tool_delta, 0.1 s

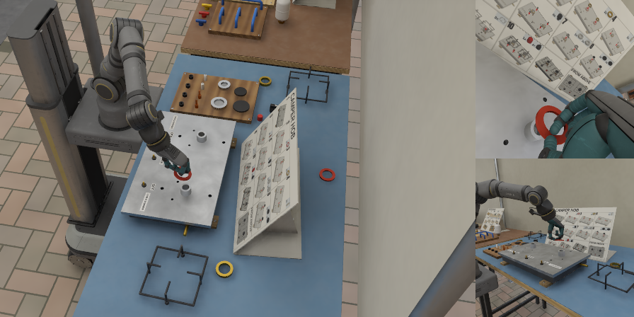R -142 1108 902, -13 99 6, 90 14 -41, 0, tips 15 30 90, 16 46 91, 5 38 54. Base. Camera 1229, 2 76 65, 100 -3 0

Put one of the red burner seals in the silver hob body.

R500501504499503501500t500504498i500497498m500500500
